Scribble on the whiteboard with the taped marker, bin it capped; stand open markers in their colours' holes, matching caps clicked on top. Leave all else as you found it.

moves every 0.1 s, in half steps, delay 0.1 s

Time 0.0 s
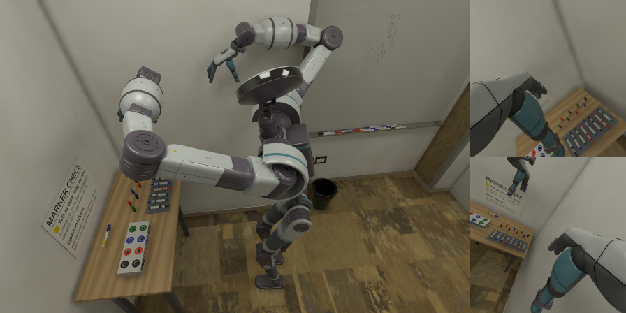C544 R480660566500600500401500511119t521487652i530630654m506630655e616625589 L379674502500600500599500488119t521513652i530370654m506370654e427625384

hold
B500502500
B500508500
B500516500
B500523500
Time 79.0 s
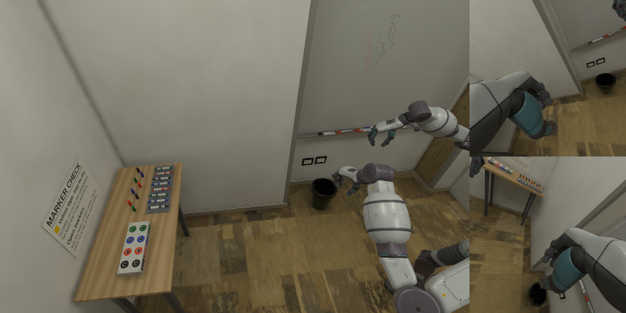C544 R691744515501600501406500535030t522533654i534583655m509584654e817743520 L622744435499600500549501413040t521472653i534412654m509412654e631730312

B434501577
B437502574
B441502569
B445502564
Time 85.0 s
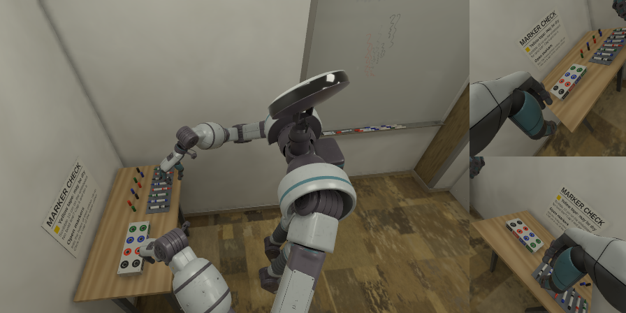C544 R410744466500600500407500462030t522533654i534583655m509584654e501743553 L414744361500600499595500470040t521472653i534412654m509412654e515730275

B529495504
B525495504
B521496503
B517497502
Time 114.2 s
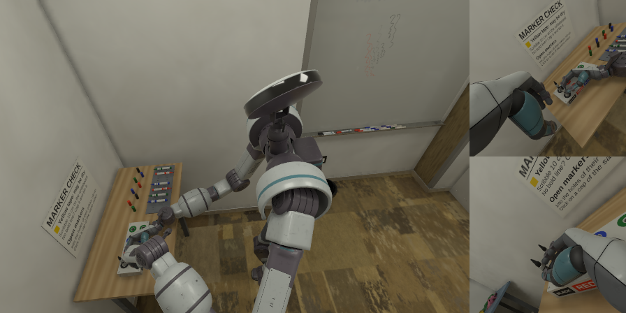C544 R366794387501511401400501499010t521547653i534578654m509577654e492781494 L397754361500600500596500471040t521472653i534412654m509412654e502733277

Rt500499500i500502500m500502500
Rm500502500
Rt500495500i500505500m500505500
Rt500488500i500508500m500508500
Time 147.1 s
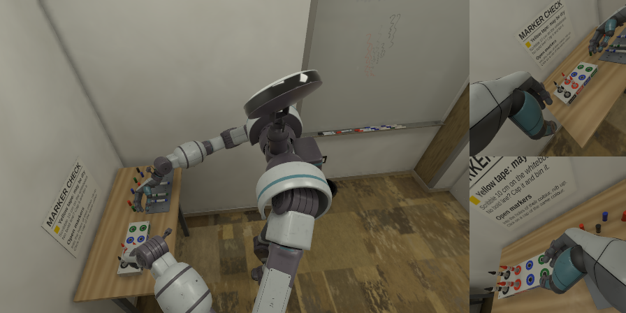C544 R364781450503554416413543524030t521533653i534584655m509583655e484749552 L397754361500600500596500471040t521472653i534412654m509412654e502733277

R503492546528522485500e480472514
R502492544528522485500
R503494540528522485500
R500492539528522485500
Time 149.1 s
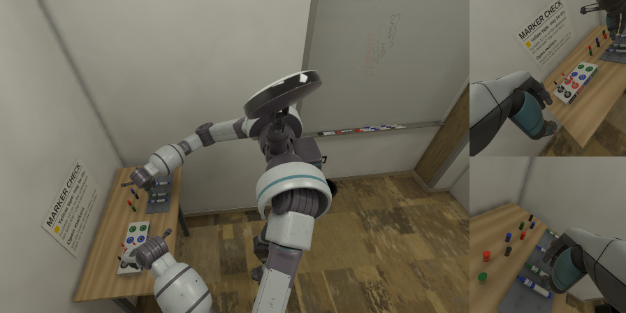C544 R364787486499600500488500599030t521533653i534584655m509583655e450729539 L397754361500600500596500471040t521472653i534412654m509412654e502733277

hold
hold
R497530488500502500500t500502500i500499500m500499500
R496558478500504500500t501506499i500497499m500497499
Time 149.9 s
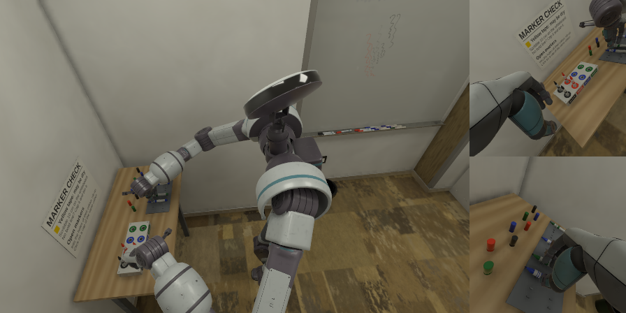C544 R364801482500600500491500600025t521536653i534582655m509581654e449734532 L397754361500600500596500471040t521472653i534412654m509412654e502733277

R500534500t500499500
R500520500
R500510500
hold
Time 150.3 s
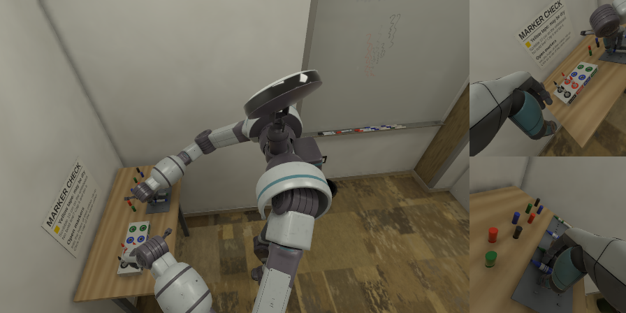C544 R364809481500600500492500600026t521535653i534581655m509581654e450737530 L397754361500600500596500471040t521472653i534412654m509412654e502733277

hold
Rm500501500
Rt500501500i500498500m500499500
Rt500504500i500495500m500495500
hold
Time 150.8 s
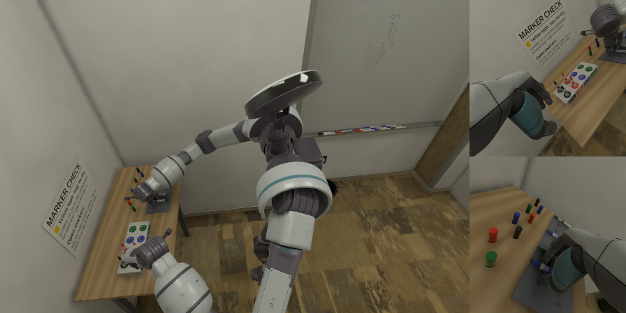C544 R364809481500600499492500600025t521535653i534581655m509581654e450737530 L397754361500600500596500471040t521472653i534412654m509412654e502733277

Rt500505500i500494500m500495500
Rt500505500i500500499m500501500
Rt500505500i500501500
Rt500505500
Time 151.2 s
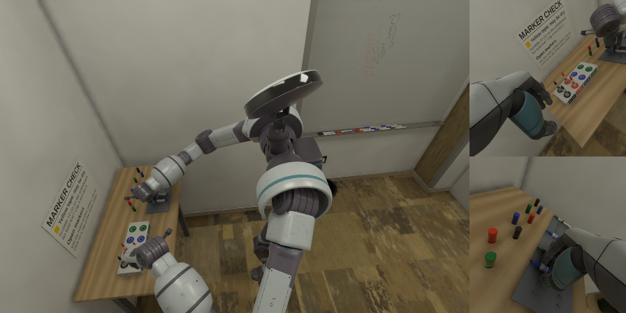C544 R364809482500600500492500600018t521538653i534577655m509577655e450737530 L397754361500600500596500471040t521472653i534412654m509412654e502733277

Rt500505500
Rt500506500
Rt500507500
Rt500507499
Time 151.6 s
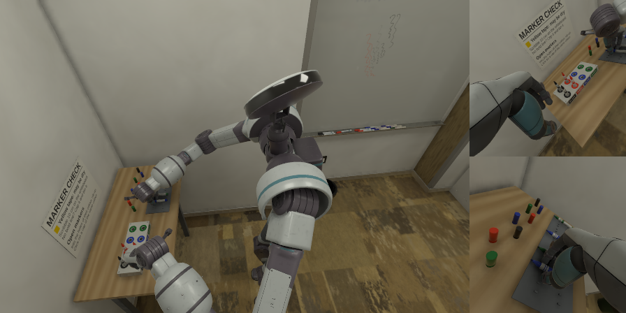C544 R364809481500600499492501600018t521541654i534580655m509580655e450737530 L397754361500600500596500471040t521472653i534412654m509412654e502733277

R500506504t500508499
Rt501505498i499497499m500498499
Rt501510496i499494498m499495498
Rt502515494i499491497m499492497
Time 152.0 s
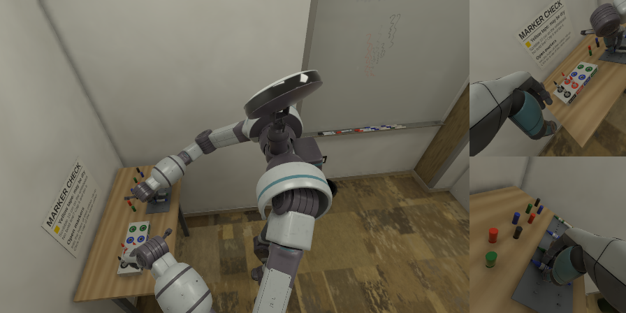C544 R364809481500600499492501600013t521546654i534579655m509580655e450737530 L397754361500600500596500471040t521472653i534412654m509412654e502733277

Rt502517494m499492497
Ri499492498
R501502502
R501498502
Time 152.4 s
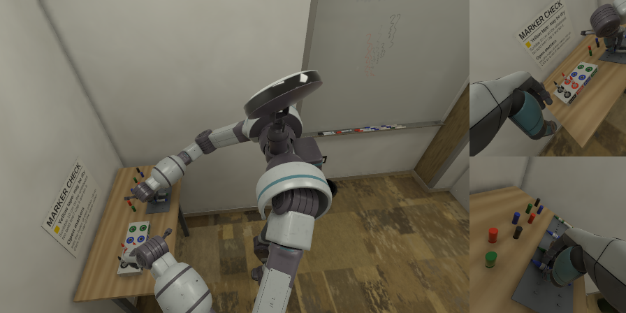C544 R364809481500600499492501600009t521548653i534577654m509578654e450737530 L397754361500600500596500471040t521472653i534412654m509412654e502733277

R501492502
R500484500
R500478500
R500478500
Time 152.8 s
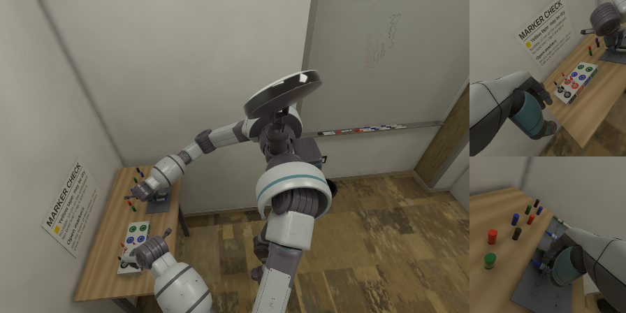C544 R364806482500600500492500600009t521548653i534577654m509578654e450736531 L397754361500600500596500471040t521472653i534412654m509412654e502733277

R500486500
hold
hold
hold
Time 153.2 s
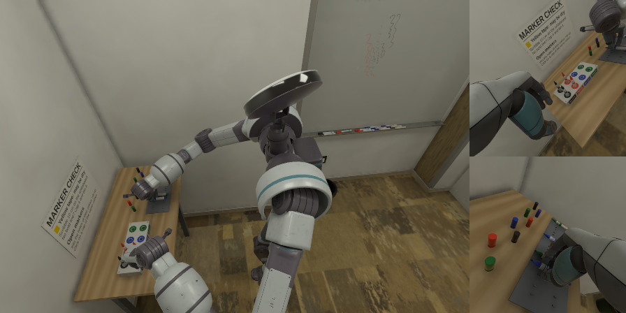C544 R364804482500600500492500600009t521548653i534577654m509578654e450735531 L397754361500600500596500471040t521472653i534412654m509412654e502733277

R501482502494496502500t502514496m500494498
R501466502488492503500t501512496i499493498m500495498
R502458506478486504500t501511496i499494498e520478552
R502462506472480506500t501510497m500496499
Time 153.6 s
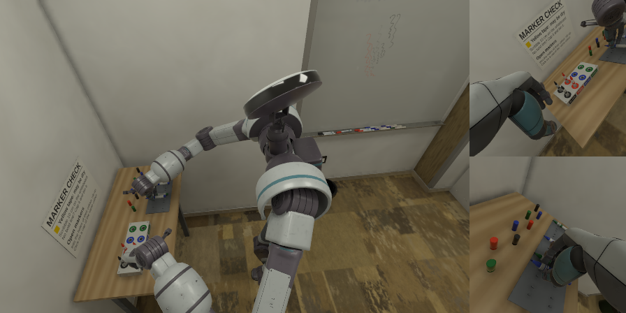C544 R364799481499600493487506599009t521548653i534577654m509578654e451734534 L397754361500600500596500471040t521472653i534412654m509412654e502733277

R500462506469478508500t501509497i499495498
R501464502469476508500i499496499
R499466498467476509500
R497466493467478509500
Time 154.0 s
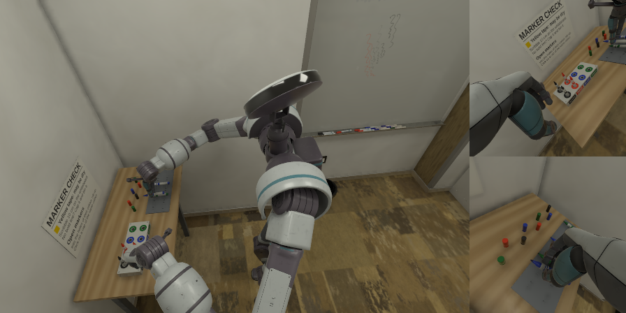C544 R364791481496596472470526592010t521547653i533577654m509578655e458730548 L397754361500600500596500471040t521472653i534412654m509412654e502733277

R495468487468478511500t501508498
R495472481468478512500
R493474477468478512500e532492533
R493478471468478512500i500496499e527496526
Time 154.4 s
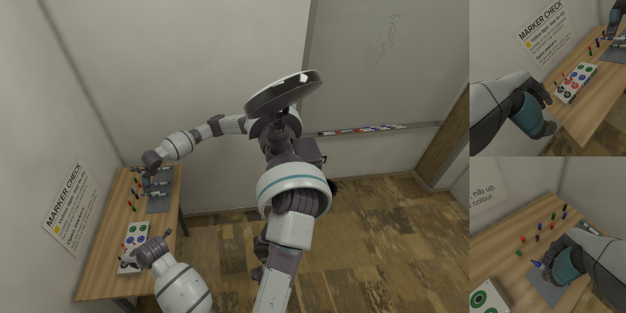C544 R363783477496586450453543577010t520547653i533577654m509578655e466728557 L397754361500600500596500471040t521472653i534412654m509412654e502733277

R491484465469480514500m500497498e526504518
R489492461469480514500
R488492459470480516500
R488496459468480517500
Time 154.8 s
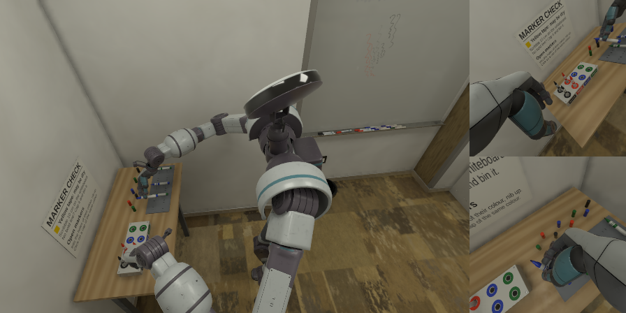C544 R361779468497573432438552558010t521547653i534577654m509578654e471729560 L397754361500600500596500471040t521472653i534412654m509412654e502733277

R489500455468480517500
R486500454469482519500
R487500449469484521500
R488502447470484522500
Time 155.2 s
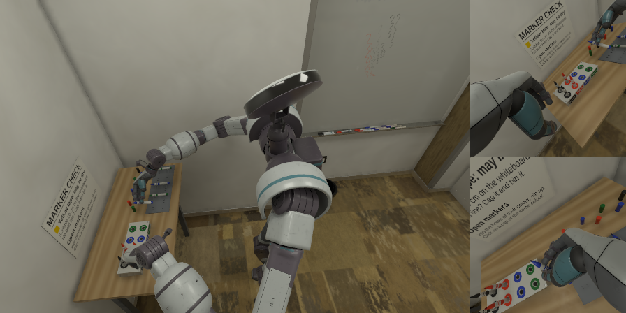C544 R358778458500556417424554536010t521547653i534577654m510578654e474733559 L397754361500600500596500471040t521472653i534412654m509412654e502733277

R485502446471484524500
R486502443471486524500
R486500441471488524500
R485502439472490526500
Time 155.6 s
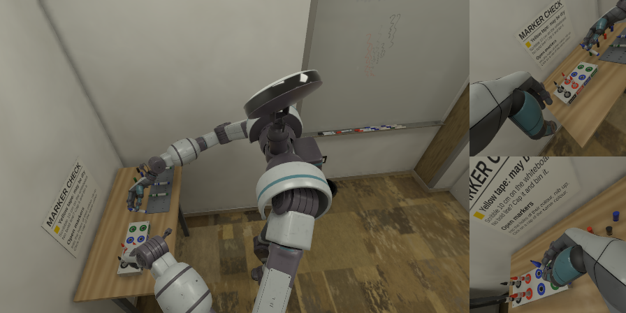C544 R355777445503538407412545515010t521547653i534577654m510578654e475741554 L397754361500600500596500471040t521472653i534412654m509412654e502733277

R484502437472492528500
R483502436474492527500
R484504431475494529500
R484510431476498531500
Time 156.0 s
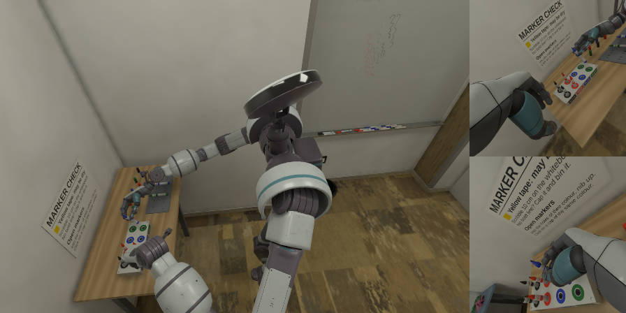C544 R352775432505520402404528501010t521547653i534577654m510578654e476753541 L397754361500600500596500471040t521472653i534412654m509412654e502733277

R486526437476500531500
R490536446477502530500
R496540467481504523500
R499534487487504516500
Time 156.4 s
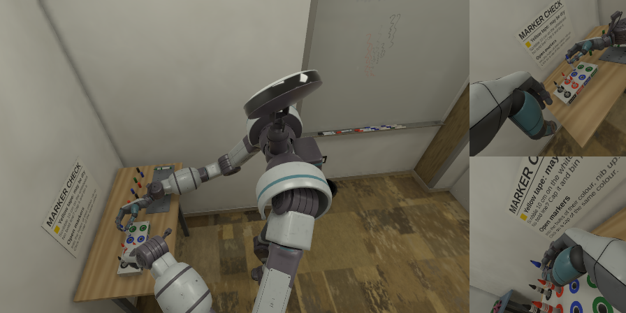C544 R349780419503504400400505497010t521547653i534577654m510578654e480770515 L397754361500600500596500471040t521472653i534412654m509412654e502733277

R502520499
R502508499496502501500
R500502500
hold
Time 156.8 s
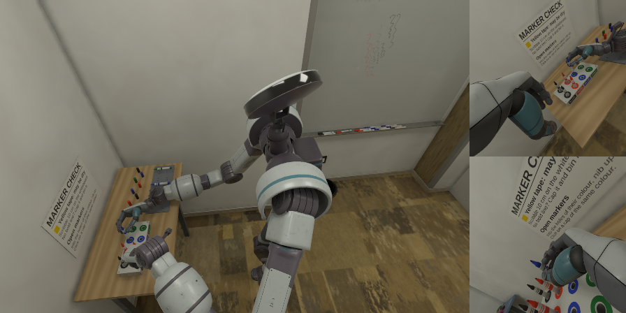C544 R349783419501500400400500499010t521547653i534577654m510578654e483775504 L397754361500600500596500471040t521472653i534412654m509412654e502733277

hold
R500498500499500498500
R502498499499500496500
R502502499498500494500
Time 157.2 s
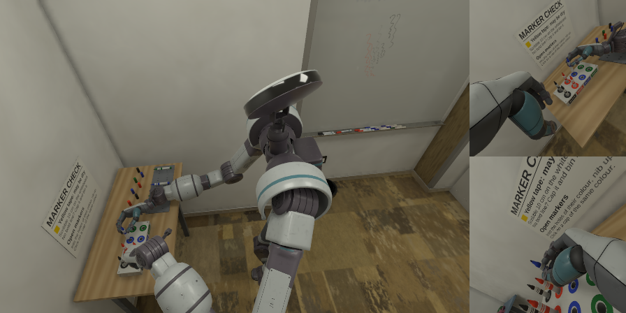C544 R349783419501499400400501499010t521547653i534577654m510578654e483775504 L397754361500600500596500471040t521472653i534412654m509412654e502733277

R502506499498500494500
R502508499
R502510499
R499510498t502508498m499496499
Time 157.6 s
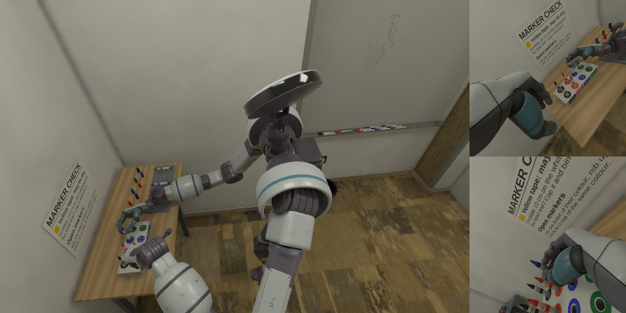C544 R349784419501498400400504499010t521547653i534577654m510578654e484775504 L397754361500600500596500471040t521472653i534412654m509412654e502733277

R500510500
R500510500
R500514500
R500520500
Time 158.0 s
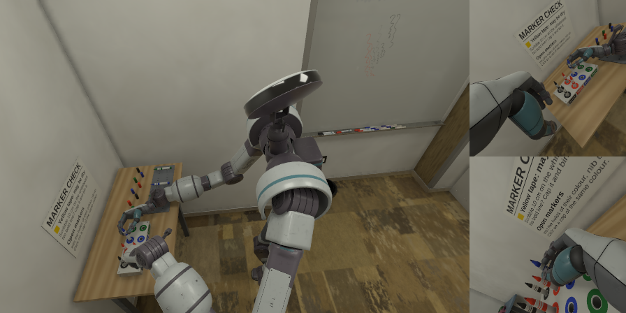C544 R349786418501498400400504499010t522547653i534577655m509578654e484776503 L397754361500600500596500471040t521472653i534412654m509412654e502733277

R500526500502500499500
R499522498508500499500e492494514
R499520498514498499500t499494502i500502501m500502501e489488526
R499518503515498500500t499497502i500499501m500498501e492490523
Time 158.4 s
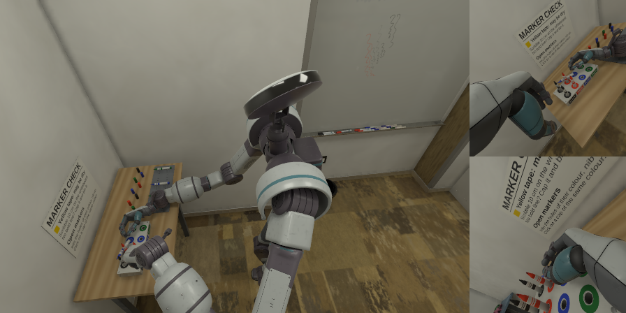C544 R349791418501502400400504499000t523555651i533574654m509575653e483776502 L397754361500600500596500471040t521472653i534412654m509412654e502733277

R501516502511500500500i500498501
Ri500496500m500496500
R500502500i500495500m500496500
Ri500495500m501496501
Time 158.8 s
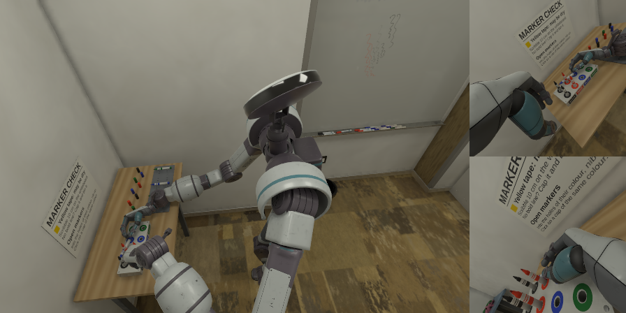C544 R349794418501508400400505499000t522552653i533572655m509572654e482775506 L397754361500600500596500471040t521472653i534412654m509412654e502733277

Ri500495500m500496501
R500498500t500495500i500499500m500499500
R500494500508498499500t500492500i500505500m500504500
R499488498517494500500t500489500i500509500m500508500
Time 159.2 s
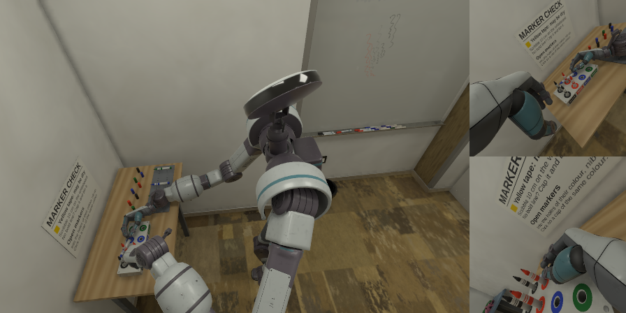C544 R349794418501509400400505499000t522550653i533567655m509569655e482775506 L397754361500600500596500471040t521472653i534412654m509412654e502733277

R495478498525490499500t500488500i500511500m500510500
R497474497532488498500
R497472497536490499500
R499474496538492498500
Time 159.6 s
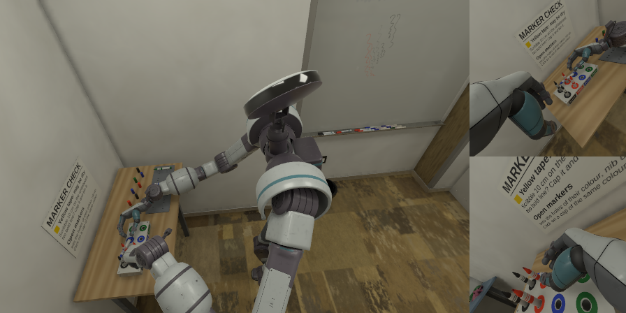C544 R349790418508528404400506493021t522537653i533579655m509579655e475767517 L397754361500600500596500471040t521472653i534412654m509412654e502733277

R500472496538494498500
R500472494536496499500
R500474494536496499500
R498474494538498498500
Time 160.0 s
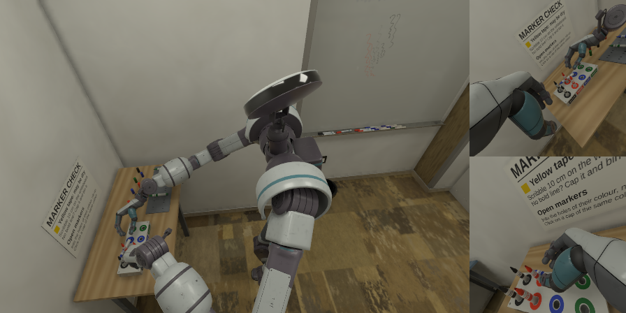C544 R349786417512553416401509492022t522536653i533579655m509579655e465753529 L397754361500600500596500471040t521472653i534412654m509412654e502733277

R498472494539500500500
R499474492539502500500
R501476491539502500500e462464491
R500476489539504502500e460464486
